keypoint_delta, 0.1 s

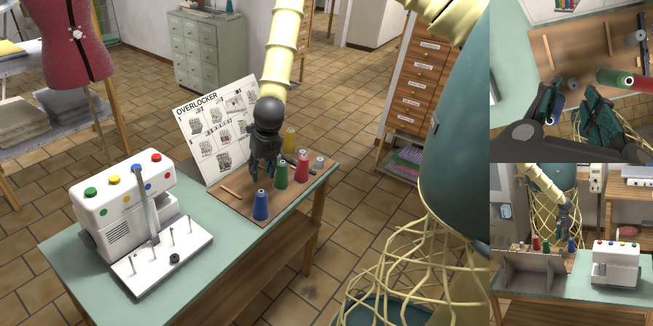R 50 651 807, -6 99 15, 95 0 32, 42. Camera 794, 0 61 79, 100 0 0

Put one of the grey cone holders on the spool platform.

R507544505501499502502499500
